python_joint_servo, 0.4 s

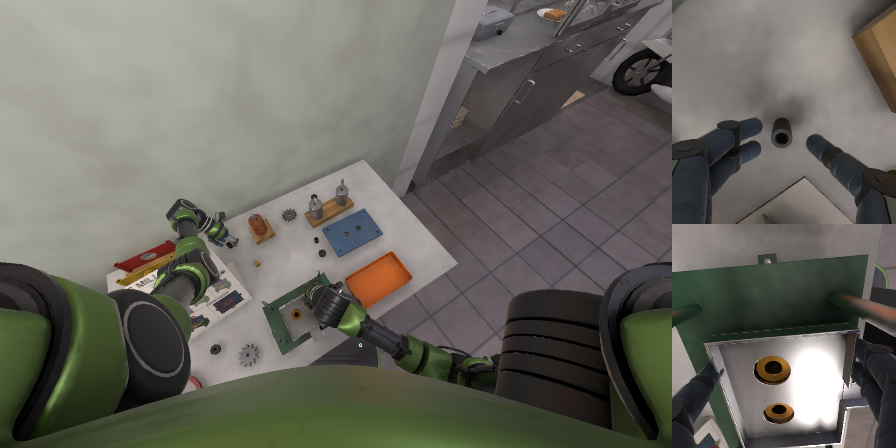R joints -62 -18 118 -16 -63 -145, 251 67 117, -7 8 -99, -85 -52 1, 111, tips 0 -64 146, 12 65 147, -12 64 147. L joints 35 32 42 28 -104 44, 522 466 38, 0 0 -100, -18 -98 1, 40, tips 0 29 146, 12 -28 147, -12 -28 147. Torso joints 685. Base. Head 0 60. Camera 100 2 934, 50 0 -87, 0 -100 0
right.servo_j([-1.081, -0.319, 2.059, -0.286, -1.105, -2.526])
right.gripper.move(0.111)
right.move_thumb(0.000, -0.064, 0.146)
right.move_index(0.012, 0.065, 0.147)
right.move_middle(-0.012, 0.064, 0.147)
left.servo_j([0.608, 0.563, 0.735, 0.489, -1.807, 0.775])
left.gripper.move(0.040)
left.move_thumb(0.000, 0.029, 0.146)
left.move_index(0.012, -0.028, 0.147)
left.move_middle(-0.012, -0.028, 0.147)
torso.move(0.685)
base.move(0.000, 0.000, 0.000)
head.move(-0.001, 1.046)

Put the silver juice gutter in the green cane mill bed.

right.servo_j([-1.076, -0.322, 2.032, -0.283, -1.073, -2.519])
right.gripper.move(0.097)
right.move_thumb(0.000, -0.025, 0.146)
right.move_index(0.012, 0.028, 0.148)
right.move_middle(-0.012, 0.029, 0.148)
left.servo_j([0.608, 0.575, 0.694, 0.485, -1.780, 0.761])
base.move(0.000, 0.000, -0.001)
head.move(0.000, 1.046)
